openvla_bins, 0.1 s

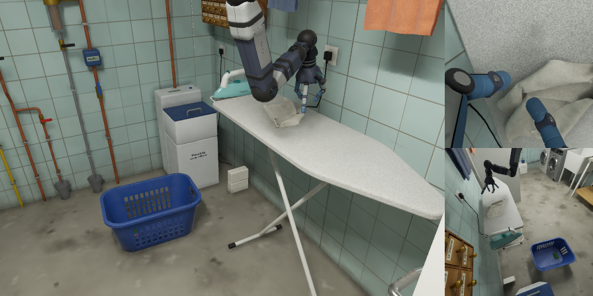R 362 -206 1351, 21 77 61, -89 -10 43, 28, tips 0 -22 146, 115 0 129, 0 22 146, -114 0 130. Base. Camera 1466, -2 -88 -47

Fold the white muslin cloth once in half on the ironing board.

128 128 128 128 128 128 49 128 128 128 128 128 128 128 128 128 128 128 128 130 141 128
